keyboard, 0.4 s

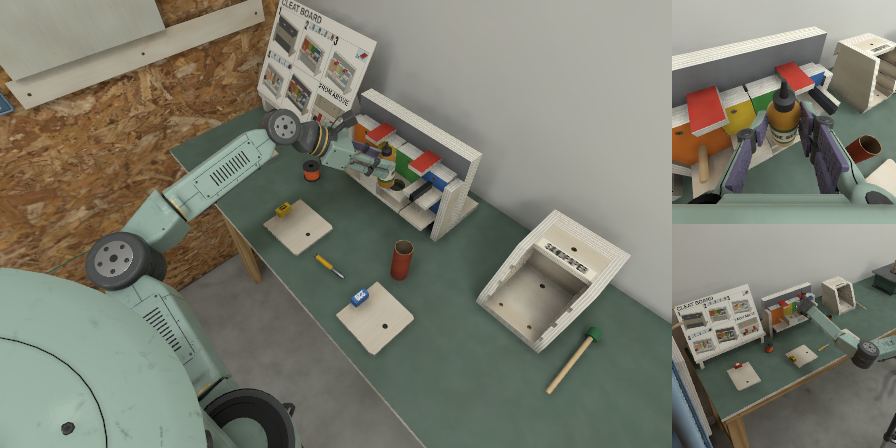R 85 568 622, 85 51 16, 18 0 -98, 39. Base. Camera 784, -2 79 62, 100 3 0

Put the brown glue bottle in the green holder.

> d18 f2 w1 x12
